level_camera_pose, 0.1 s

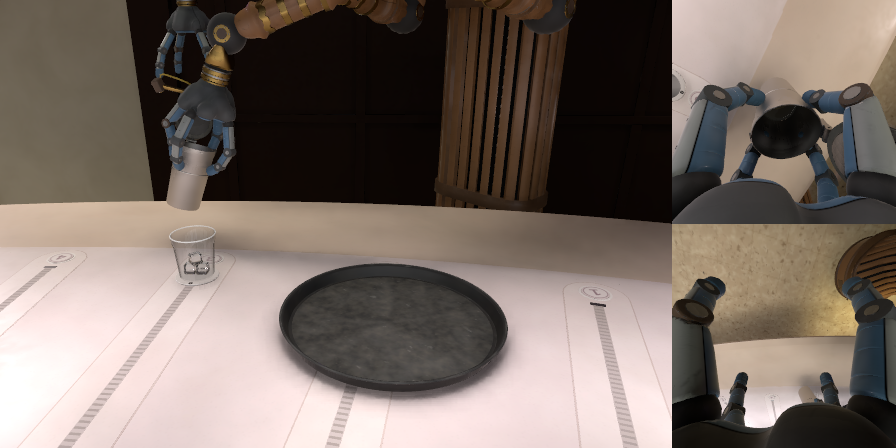R -434 122 1637, 0 100 0, 66 0 -76, 195, tips 0 -110 179, 109 0 179, 0 109 179, -109 0 179. L -323 277 1133, -35 94 1, -89 -33 33, 76, tips 0 48 178, 49 0 179, 0 -48 178, -47 -1 178. Camera 1442, 0 36 93, 100 1 0
R391531659500600500566500424195t500500500i500500500m500500500r500500500 L419569533465594501411467533076t500500500i500500500m500500500r500500500

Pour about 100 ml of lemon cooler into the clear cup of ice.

R391530659500600500566500425195 L419568520456590498416459536062t500471487i459500480m501540481r539502481
